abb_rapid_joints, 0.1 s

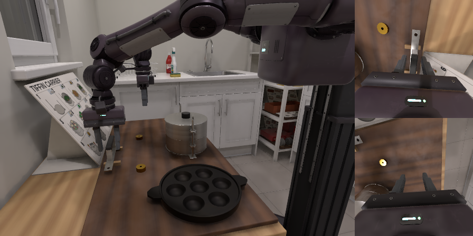R joints 111 27 -127 78 -67 23 -45, 576 -208 915, 0 0 -100, 9 -100 0, 46. L joints 92 -1 -125 36 -69 29 53, 643 100 849, 0 0 -100, 98 20 0, 40. Torso joints 705. Base. Camera 428 645 1115, 1 -95 -31, -100 0 -2
T_ROB_R: MoveAbsJ [110.9,27.0,-127.3,78.2,-66.5,23.4,-45.3], vmax, fine, tool0;
T_ROB_R: g_MoveTo 46.4;
T_ROB_L: MoveAbsJ [92.0,-1.3,-124.8,35.6,-69.5,28.9,53.3], vmax, fine, tool0;
T_ROB_L: g_MoveTo 39.8;
Set_torso [705.0];
Set_base [0.0,0.0,0.0];

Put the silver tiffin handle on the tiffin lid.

T_ROB_L: MoveAbsJ [91.4,-1.9,-125.3,34.4,-69.3,29.3,53.1], vmax, fine, tool0;
T_ROB_L: g_MoveTo 11.8;
Set_base [-0.1,0.1,0.0];
